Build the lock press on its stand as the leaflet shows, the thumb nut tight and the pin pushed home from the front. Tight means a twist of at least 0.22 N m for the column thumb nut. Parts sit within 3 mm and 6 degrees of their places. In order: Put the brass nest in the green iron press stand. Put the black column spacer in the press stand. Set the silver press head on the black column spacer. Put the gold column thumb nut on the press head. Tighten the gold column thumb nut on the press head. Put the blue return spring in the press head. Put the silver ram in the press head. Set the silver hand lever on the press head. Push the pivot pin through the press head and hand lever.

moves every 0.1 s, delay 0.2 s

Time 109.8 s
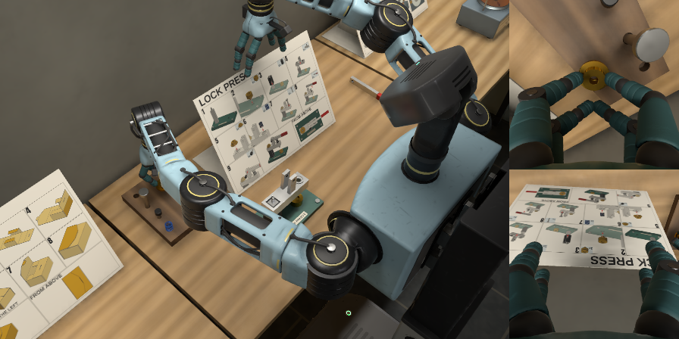C551 R508703510500600500432500427112t519434631i519566631m481566631r481434631e579673498 L442768466500600500401500487022t518519631i519481631m481494627r481506627e480704399

L542471479500455499500t500486495i500521492m500508496r500492496e488480468
L544479479500453498500t500485494i500524490m500509495r500490495e491484471
L546484478500453498500t500483493i500526489m500511494r500488494e493488474
L547488478500454498500e495490477
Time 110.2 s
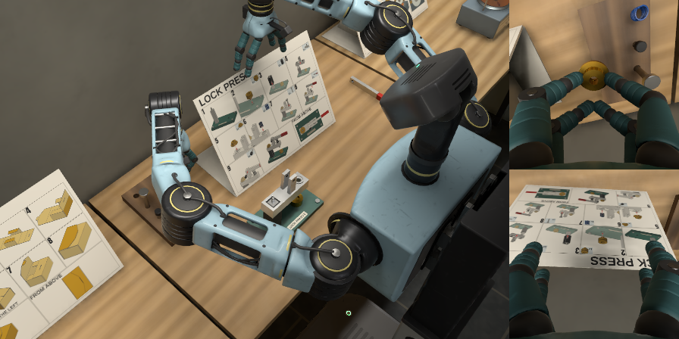C551 R508703510500600500432500427112t519434631i519566631m481566631r481434631e579674497 L456753460499600500417499444021t518518631i519481631m481494627r481506627e473695386

L547490478499454498500
L547490479499453498500i499526488
L547490479499453499500
L548490479500453499500
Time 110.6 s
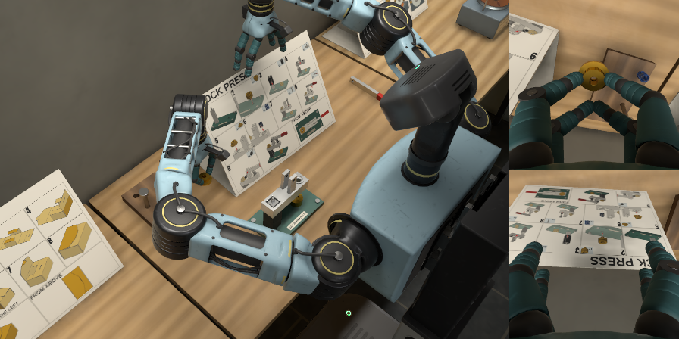C551 R508703510500600500432500427112t519434631i519566631m481566631r481434631e579674497 L471749452499600501458500409021t518518631i519481631m481494627r481505627e471691376

L548490479500453499500e500489488
L548490479500453499500e501488490
L547490478500453499500e502487493
L548490478500454499500i499526488e502489495
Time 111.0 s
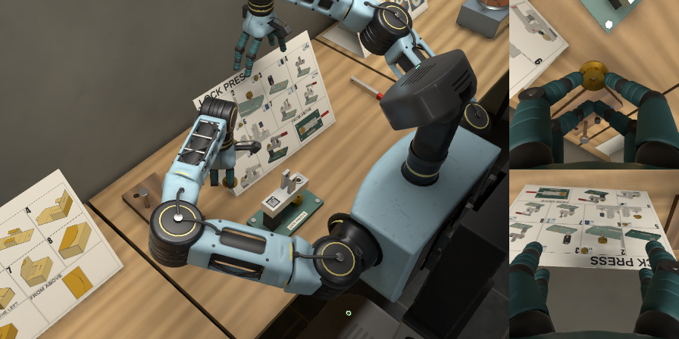C551 R508703510500600500432500427112t519434631i519566631m481566631r481434631e579674497 L487745445499600501512501401021t518518631i519481631m481494627r481505627e471688370

L549489478500455498500i499526488e503488497
L547495479500463498500i499526488e503490500
L540503482499474499500i498526488
L529512487499485499500i498526488
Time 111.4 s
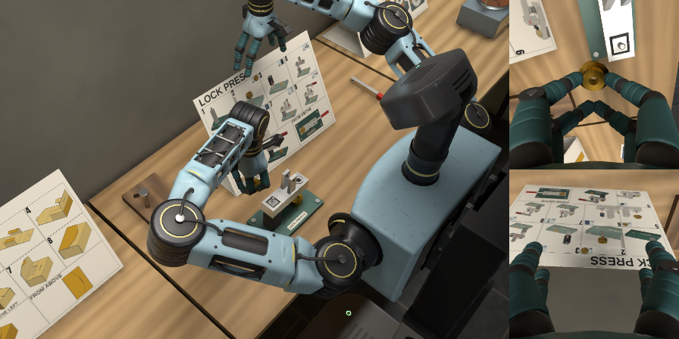C551 R508703510500600500432500427112t519434631i519566631m481566631r481434631e579674497 L502742438499600501561501420021t518518631i519481631m481494627r481505627e471683368

L518517492i498526488
L509516496i498526488
L504510498i498526488
Li498526488
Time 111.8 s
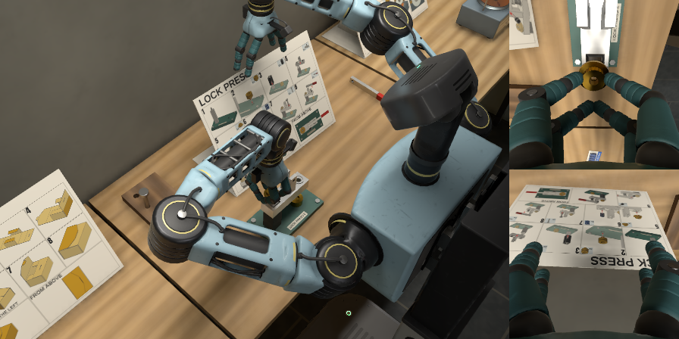C551 R508703510500600500432500427112t519434631i519566631m481566631r481434631e579674497 L512746434500600500574500433021t518518631i519481631m481494627r481505627e472682369

Li498526488
Lt501483493i498526488
Li498526488
Li498526488
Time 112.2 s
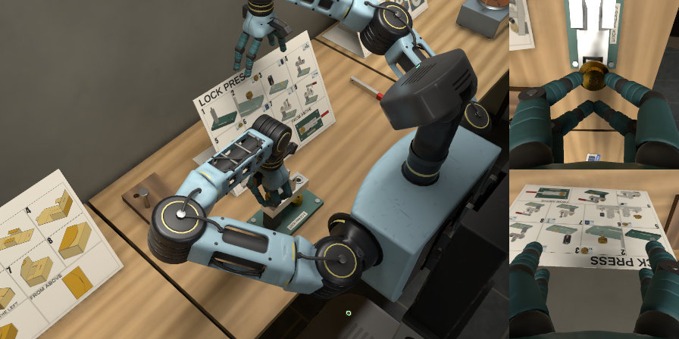C551 R508703510500600500432500427112t519434631i519566631m481566631r481434631e579674497 L512748434500600500574500433021t518518631i519481631m481494627r481505627e472683369

Li498526488
L500500501i498526488
Li498526488
Li498526488
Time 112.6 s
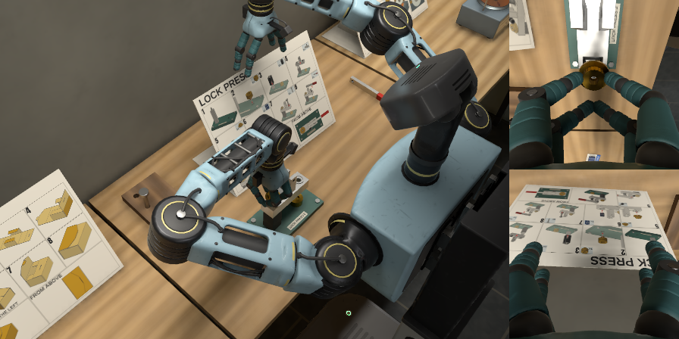C551 R508703510500600500432500427112t519434631i519566631m481566631r481434631e579674497 L512748434500600500574500433021t519518631i519481631m481494627r481505627e472683369

Li498526488
Li498526488
Li498526488
Li498526488
L502501500i498526488
L502503501i498526488
L503505501i498526488
L502506501i498526488
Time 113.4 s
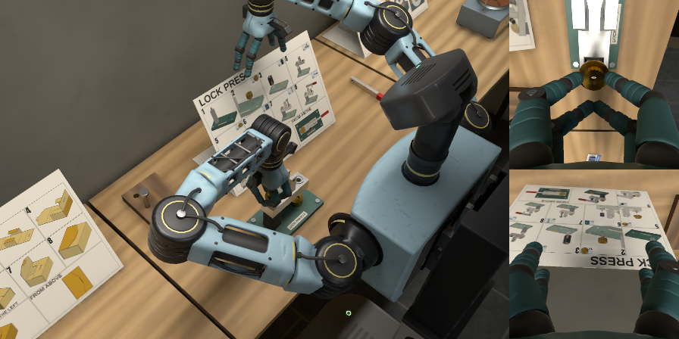C551 R508703510500600500432500427112t519434631i519566631m481566631r481434631e579674497 L512748434500600500574500433021t519518631i519481631m481494627r481505627e472684370

L501506500i498526488
L501506499i498526488
L501506499i498526488
L501506499i498526488
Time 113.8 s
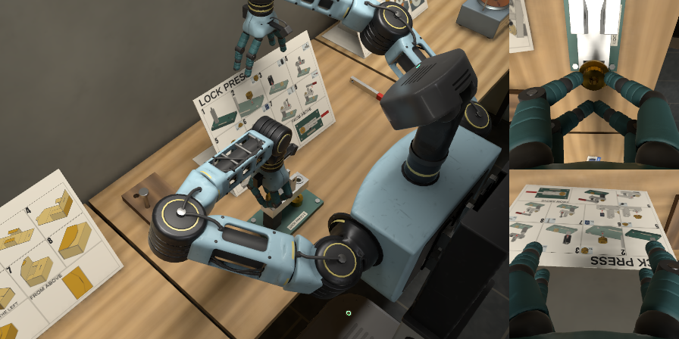C551 R508703510500600500432500427112t519434631i519566631m481566631r481434631e579674497 L512750435500600500574500433021t519518631i519481631m481494627r481505627e472684371

L501505500i498526488
Li498526488
L501500500i498526488
Li498526488
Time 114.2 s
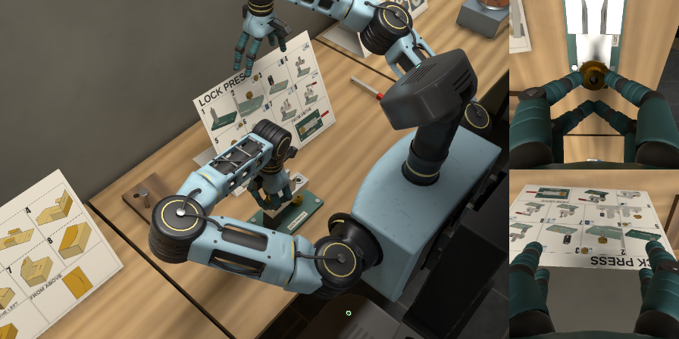C551 R508703510500600500432500427112t519434631i519566631m481566631r481434631e579674497 L512752434500600500574500433021t519518631i519481631m481494627r481505627e471685371

Li498526488
R502501499t500506500i500494500m500494500r500506500 Lt500487495i498520492m500508496r500492496
R506506494501498501500t500512500i500488500m500488500r500512500 Lt500496499i499507498m500503499r500497499
R511513488501496502500t500512500 Lt500501500i500499500m500499500r500501500
R516520483503491503500t500511500i500489500m500489500r500511500e528506521 Lt500503500i500496500m500497500r500503500
R519524480503486505500t500511500i500489500m500489500r500511500e532507523 L500500498t500504500i500495500m500496500r500504500
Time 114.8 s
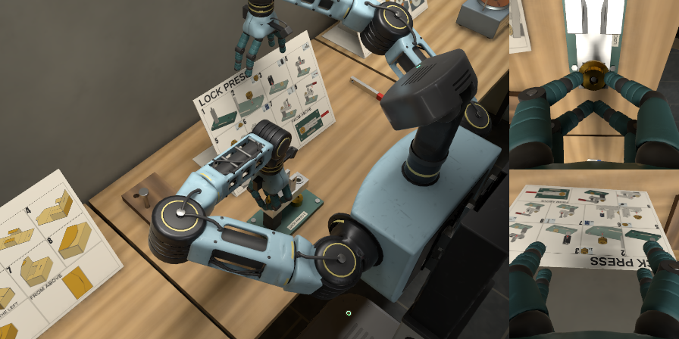C551 R508704510500600500432500426105t519440631i519561632m481561632r481439632e580674498 L512753434500600500574500433021t519518631i519481631m481494627r481506627e471685371

R519524479504482506500t500511500i500489500m500489500r500511500 L494500492
R517522480504480507500t500511500i500489500m500489500r500511500 L490501486
R516520481504479507500t500504500i500490500m500490500r500510500 L498501485t500499500i500501500m500493502r500507502
R515520481503479508500t500504500i500496500m500496500r500504500 L510501490t500499500m500493502r500507502
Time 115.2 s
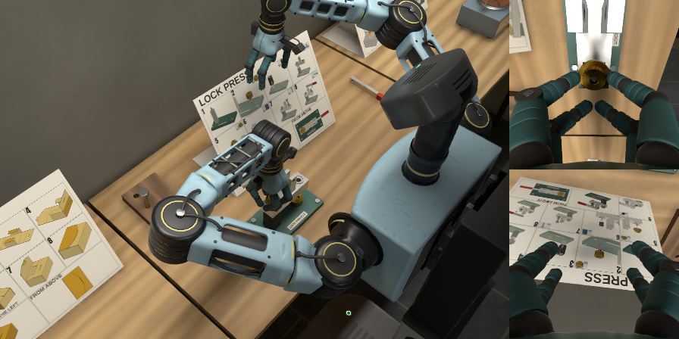C551 R513711504494600504443500418078t519454631i519548632m481548632r481452632e590676505 L512753434500600501574500433029t519522631i519477631m481490627r481509627e471686370

R516520482502480508500t500503500i500496500m500496500r500504500 L520500501m500492503r500509503
R516520483502480508500t500508499i500490499m500490499r500510499 L522500512499500501500
R517520484502480508500t500502500i500498500m500498500r500502500 L516502520i500506499m500496501r500504501
R517520484501480508500t500509499i500486498m500486498r500514498 L507502523i500511498m500498500e505498525
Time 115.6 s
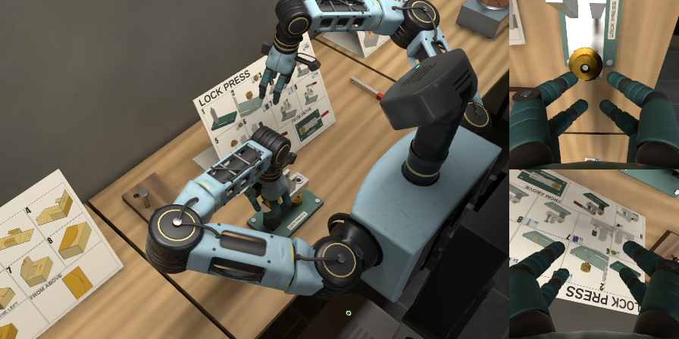C551 R518718498484598507465501406064t519460631i519540632m481540632r481460632e600680511 L512753430500600501574501433033t519522631i519472632m481484629r481516629e471686368

R517519483500480508500t500497500i500503500m500503500r500497500 L493501518i500511499e503499512
R515519483500480508500t500497500 L482501510i500507499
R514519482500480509500e527513505 L477499497i500501500m500499500r500501500
R514520481500480509500 L479499486i500498500
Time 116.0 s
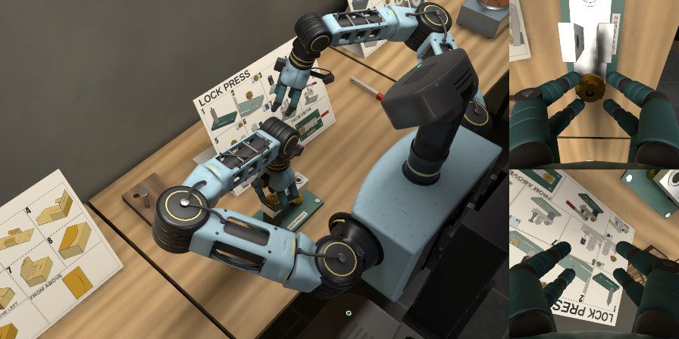C551 R523725492473596504488500401048t519467631i519531631m481531631r481469631e609686514 L515753437499600500574500433027t519522631i519478631m481480630r481519630e472685376

R514520482499480509500 L486500478
R513520482498480508500 L494501476i500497501
R512520484498480508500 L506501481t498492498
R513520484498480508500 L518501489
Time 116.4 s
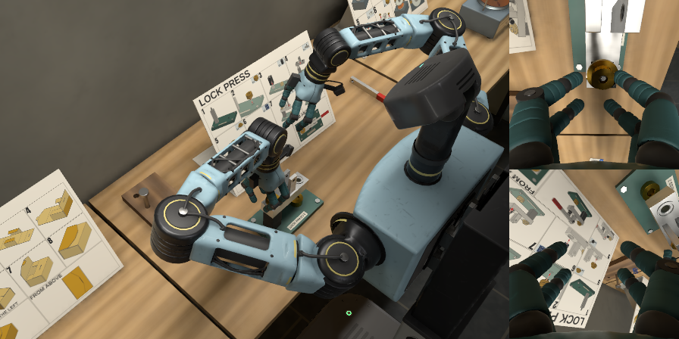C551 R527731487464593498508501400059t519462631i519537631m481537631r481463631e618690516 L510752436500600500574500433033t520529632i519480631m481480630r481520630e471686370

R515519484497480508500 L524500501t500499500m500499501r500501501
R516519483496480508500 L523500511t500501501
R516519484496480508500 L515501520i500506499
R516520485495480508500 L506501523t500501500i500511498m500499500r500501500
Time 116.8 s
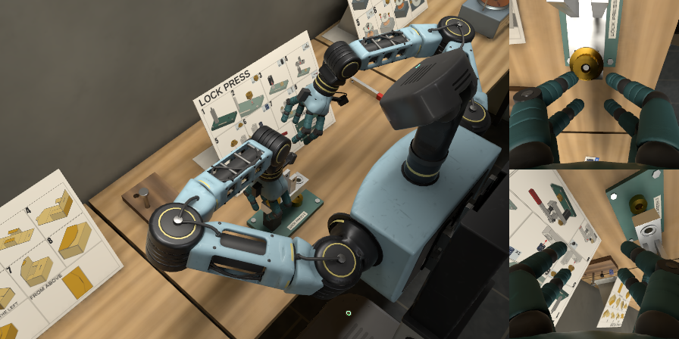C551 R531739480456589485534501406060t519462631i519538631m481538631r481462631e627696516 L512753431499600500574501433032t518520630i519472632m481480630r481520630e471685368

R515520484495480508500 L493501518i500511498
R514521483495480507500 L483501510i500508499
R513524480495481506500 L478500497i500501500
R511526479495482505500 L479499486i500498500e496500477
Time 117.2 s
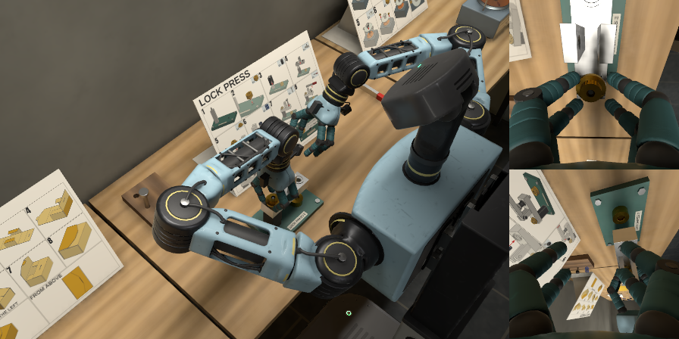C551 R536746475453583469555500417060t519462631i519538631m481538631r481462631e635701514 L515753438499600500574500433028t518522631i519478631m481478631r481522631e472685376

R506527479496487504500 L486500478
R499525481497492502500 L494501475t499493499
R494524482e486506503 L506501481t499492499
R492522484 L517501488
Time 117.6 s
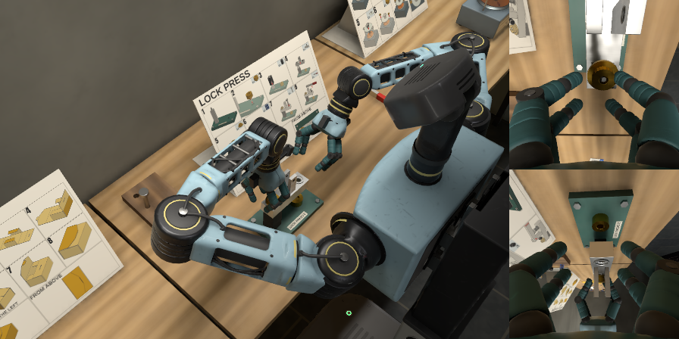C551 R541754468456578455572500430060t519462631i519538631m481538631r481462631e638706513 L510753435500600500574500433033t519528632i519479631m481478631r481522631e471686370

R492519486 L523500501t500499500
R492517488 L523500511t500501500
R495511493 L515501520i500505500
R498506496 L506501522i500510499
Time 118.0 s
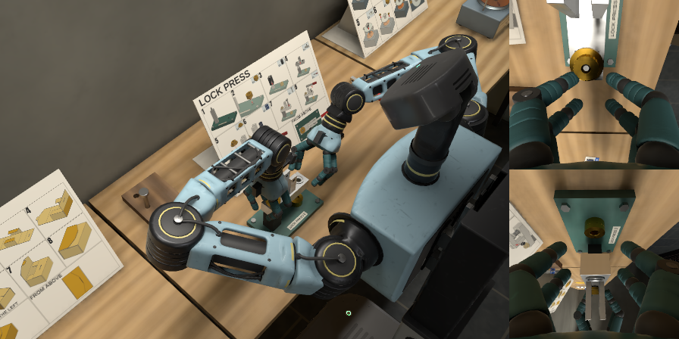C551 R538761463457577452574500433060t519462631i519538631m481538631r481462631e633708514 L512753431499600500574501433029t518521631i519476631m481478631r481522631e471685368

L493501518i500510499
L483501510
L478500497i500501500
L480500486i500498500
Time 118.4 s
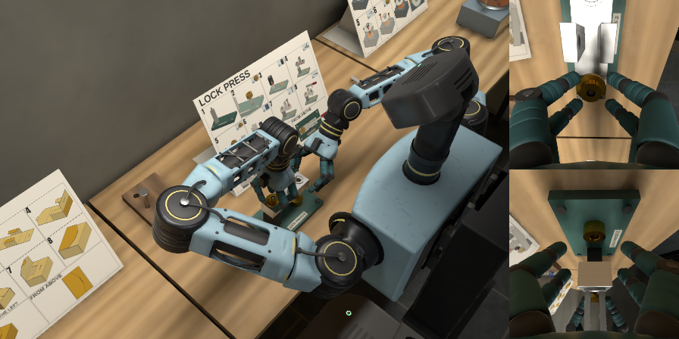C551 R536765461457577453574500432060t519462631i519538631m481538631r481462631e630709515 L516753437499600500574500433029t518522631i519477631m481478631r481522631e472685376

L486501478
L494502476t499492499
L506501481t499492499e500497489
L518500489t500495499e502495502
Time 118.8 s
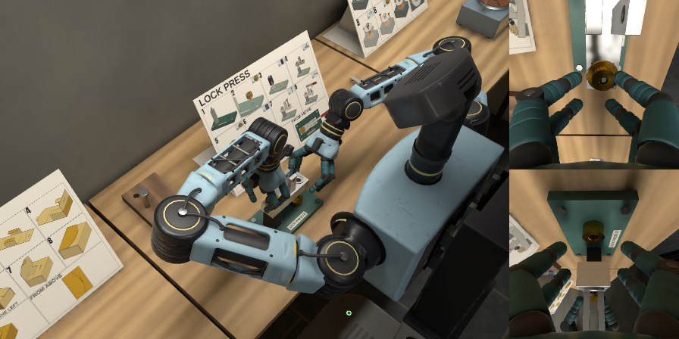C551 R537765461457577453574500432060t519462631i519538631m481538631r481462631e630709515 L510753435500600500574500433034t519528632i519478631m481478631r481522631e471686370

L524499501t500498500e503494516
L523499511t500501500e504496525
L515501519i500505499e504498527
L505501523t500502500i500511499e504500523
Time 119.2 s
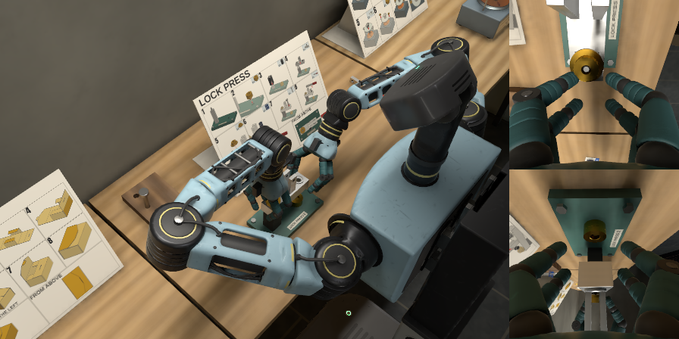C551 R536765461457577453574500432060t519462631i519538631m481538631r481462631e630710515 L513753431499600501574501433031t518520631i519473631m481478631r481522631e471685368

L492501518i500511499
L482500510i500506500
L478500496i500501500
L480500485i500498500
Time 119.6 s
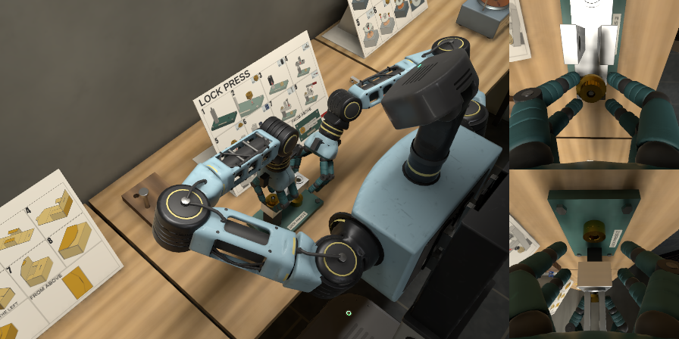C551 R536765461457577453574500432060t519462631i519538631m481538631r481462631e630710515 L515753438499600500574500433028t518522631i519478631m481478631r481522631e472685376

L486500478
L494501476t499492499
L506502481t499491499
L518501488
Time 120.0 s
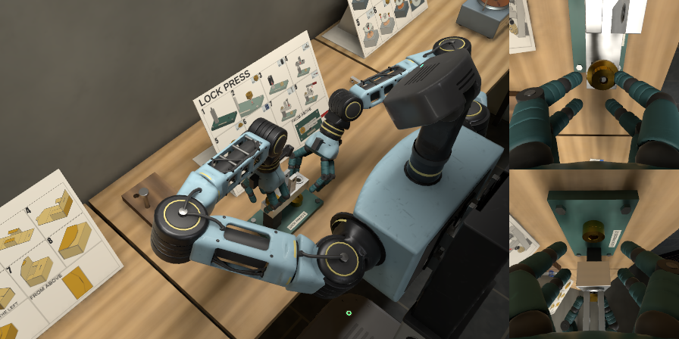C551 R537765461457577453574500432060t519462631i519538631m481538631r481462631e630710515 L510753435500600500574500433033t519528632i519479631m481478631r481522631e471686370

L524500501t500499500
L523499511t500502500
L515500520e505496527
L507501522i500511499
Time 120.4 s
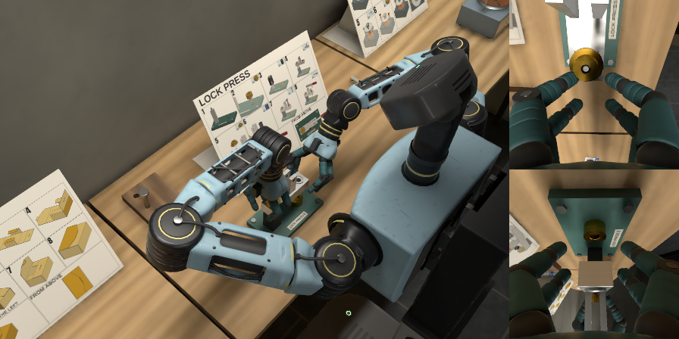C551 R536765461457577453574500432060t519462631i519538631m481538631r481462631e630710515 L512753431499600500574501433031t518520631i519472632m481478631r481522631e471686368

L501501516i500511499
hold
Li500501500
L500499499i500498500
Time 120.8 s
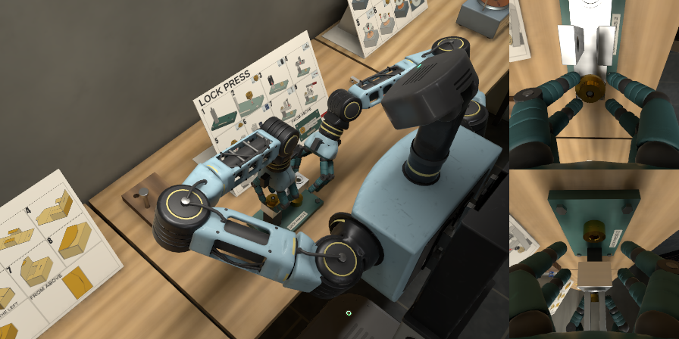C551 R536765461457577453574500432060t519462631i519538631m481538631r481462631e630710515 L516753437499600500574500433029t518522631i519477631m481478631r481522631e472685376

hold
hold
hold
hold
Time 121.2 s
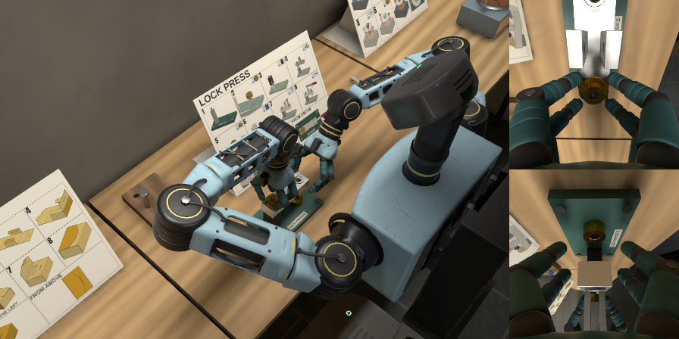C551 R536765461457577453574500432060t519462631i519538631m481538631r481462631e630710515 L516753438500600500574500433027t518522631i519478631m481478631r481522631e472685377

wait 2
R500499498t500512500i500488500m500488500r500512500 L491500500
R500498497 L483500500
Rt500512500i500488500m500488500r500512500 L478500494
Rt500502500i500498500m500498500r500502500 L480500486
Rt500504499i500493498m500493498r500507498 L486501478
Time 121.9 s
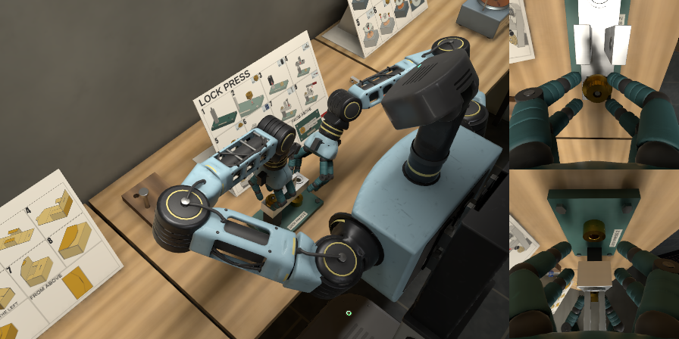C551 R536765460457577453574500432045t519470631i519531631m481531631r481469631e630710515 L513753438500600500574500433028t518522631i519478631m481478631r481522631e472685375

Rt500507498i500489497m500489497r500513497 L494501475t499492499
Rt500510498i500485496m500485496r500517496 L507501480t499491499
Rt500507498i500489497r500515496 L518500488
Ri500494498 L524500501t501500500e503494517
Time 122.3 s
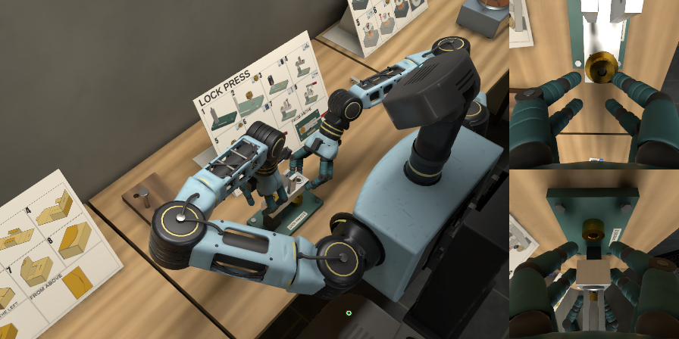C551 R536765460457577453574500432030t519476630i519523630m481525631r481473631e630710515 L509753433500600500574500433030t519524631i519478631m481478631r481522631e471687367

L522500511t500502500
R500499499 L515502519
R500498499 L506501522t500501500i500511499
L493501517i500511499
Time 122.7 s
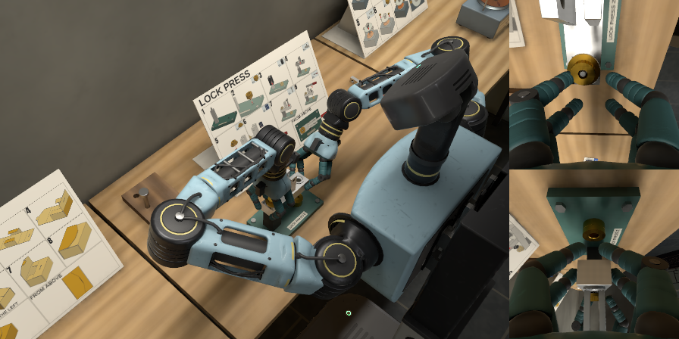C551 R536765460457577453574500432013t519483629i519513627m481525631r481474631e630710515 L514753432499600501574501433036t519521631i519469632m481478631r481522631e471685370

R499498499 L482501510i500507499
R499498499 L477500497i500501500
L479500486i500498500
L485501478
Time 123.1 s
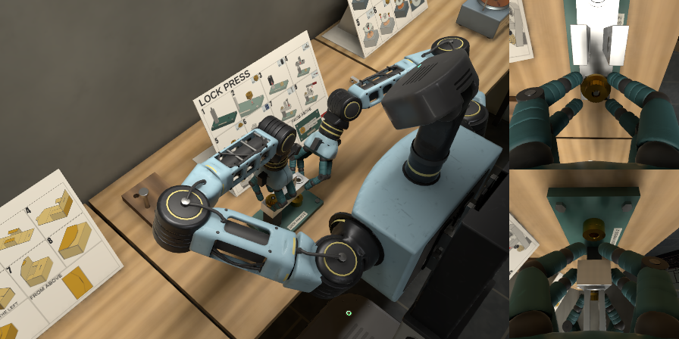C551 R536764460457577453574500432013t519483628i519513627m481525631r481474631e630710515 L514754438500600500574500433026t519522631i519480631m481478631r481522631e472685375

L493502475t499492499
L506501481t499491499
L519500489
L524499501t500499500e503493517
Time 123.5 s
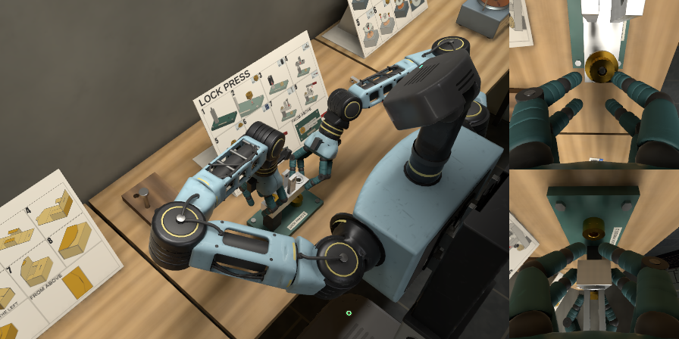C551 R536764460457577453574500432013t519483628i519513627m481525631r481474631e629709515 L509753434500600500574500433032t519526631i519479631m481478631r481522631e471687367

L523500511t500502500
L515501519
L506502522i500510499
L492501517i500510499
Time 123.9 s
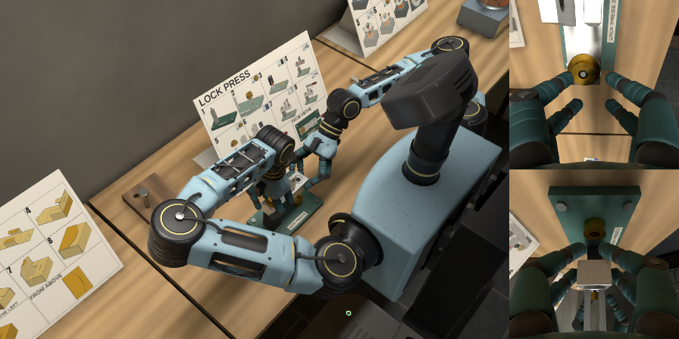C551 R536764460457577453574500432013t519483628i519513627m481526631r481474631e630709515 L514753432499600500574501433035t519521631i519469632m481478631r481522631e471685370

L482500509
L477500496i500501500
L480500485i500499500
L486501478i500498500
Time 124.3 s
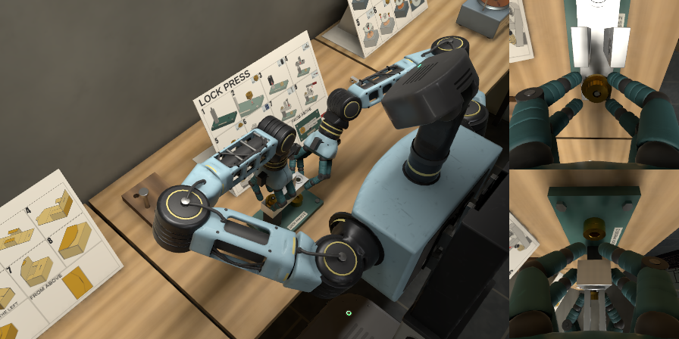C551 R536764460457577453574500432013t519483628i519513627m481525631r481474631e629709515 L514754438499600500574500433028t519522631i519479631m481478631r481522631e472686376

L494502475t499492499
L506502481t499492499
L518501488t499495499
L523500500t500499500e503494516
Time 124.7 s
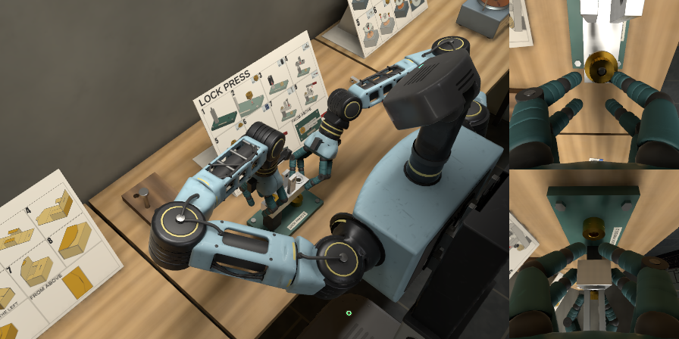C551 R536764460457577453574500432013t519483628i519513627m481526631r481474631e629709515 L509753433500600500574500433030t519524631i519478631m481478631r481522631e471687368

L522500511t500501500
L514501519
L505501522t500502500i500511499
L492501517i500511499
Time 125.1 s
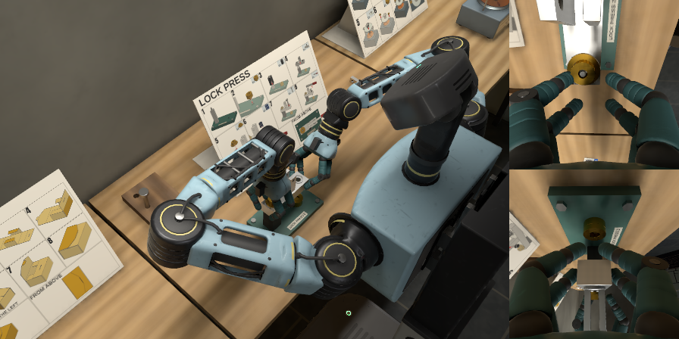C551 R536764460457577453574500432013t519483628i519513627m481526631r481474631e630709515 L514753432499600501574501433035t518520631i519469632m481478631r481522631e471685370

L482500509i500508499
L478500497i500502500
L480500486i500498500
L486501479t500495500
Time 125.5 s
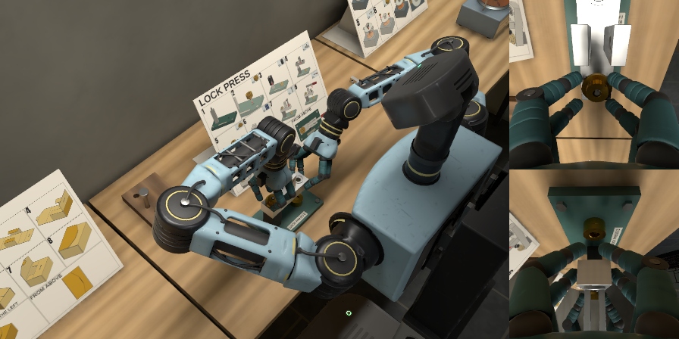C551 R536764460457577453574500432013t519483628i519513627m481526631r481474631e629709515 L513754438500600500574500433027t518523631i519480631m481478631r481522631e472686375

L494502476t499492499
L507502481t499491499
L518501488t499494499e501495502
L524499500t500499500
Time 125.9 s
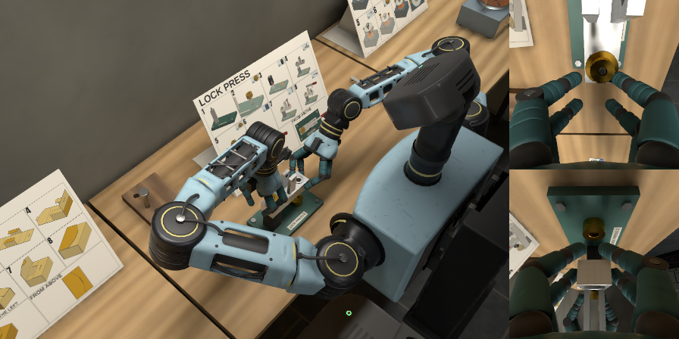C551 R536764460457577453574500432013t519483628i519513627m481526631r481474631e629709515 L509753434500600500574500433031t519526631i519479631m481478631r481522631e471687368

L523499511t500502500
L516501519
L506502522i500511499
L492502517i500511499
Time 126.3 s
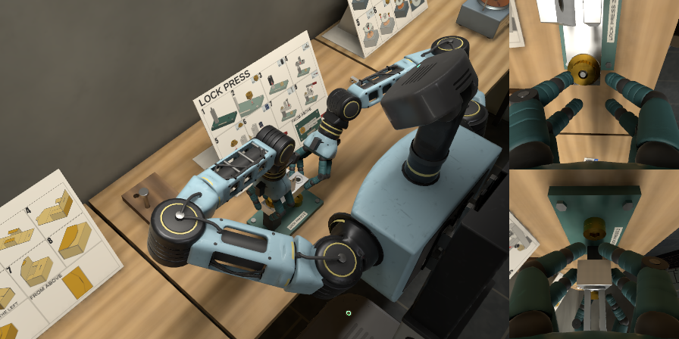C551 R536764460457577453574500432013t519483628i519513627m481526631r481474631e630709515 L514753432499600500574501433035t518520631i519469632m481478631r481522631e471685370

L482501510i500507499
L478500497i500501500
L480500486i500498500
L486502478t500496500
